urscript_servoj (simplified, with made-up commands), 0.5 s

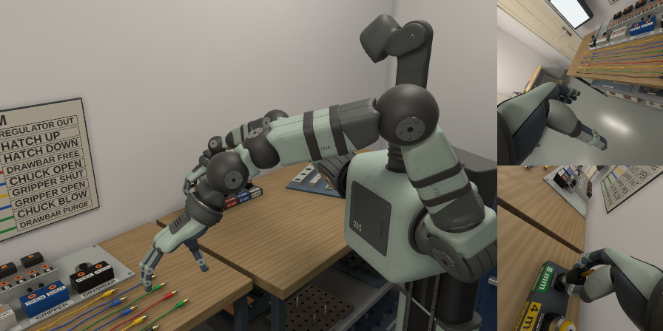R joints 146 68 -39 52 -30 -43 -52, 377 -702 943, -1 1 -100, 100 3 -1, 26, tips 12 21 104, 20 58 105, 5 59 104, -8 34 52. L joints 153 1 31 91 32 -25 0, 569 72 1155, 0 0 -100, -100 0 0, 81, tips 13 10 103, 18 -89 104, 3 -89 105, -11 -90 102. Torso joints 743. Base. Camera 644 697 1579, -30 -89 -35, -94 33 -3
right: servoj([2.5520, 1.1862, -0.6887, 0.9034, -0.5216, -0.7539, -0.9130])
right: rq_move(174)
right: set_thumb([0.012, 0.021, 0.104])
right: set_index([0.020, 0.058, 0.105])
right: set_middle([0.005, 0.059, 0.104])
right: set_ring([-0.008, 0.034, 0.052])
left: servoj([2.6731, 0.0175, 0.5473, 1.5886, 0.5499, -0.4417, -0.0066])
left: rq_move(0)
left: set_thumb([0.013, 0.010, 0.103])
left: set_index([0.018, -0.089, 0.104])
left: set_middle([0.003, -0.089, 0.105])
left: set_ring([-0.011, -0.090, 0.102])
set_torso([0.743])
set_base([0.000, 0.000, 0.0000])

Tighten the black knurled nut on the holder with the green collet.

right: servoj([2.6185, 0.8641, -0.7274, 1.4287, 0.0677, -0.1142, -0.1831])
right: rq_move(218)
right: set_thumb([0.015, 0.030, 0.102])
right: set_index([0.019, 0.053, 0.104])
right: set_middle([0.005, 0.055, 0.103])
right: set_ring([-0.008, 0.035, 0.048])
left: servoj([2.6738, 0.0175, 0.5478, 1.5896, 0.5501, -0.4414, -0.0061])
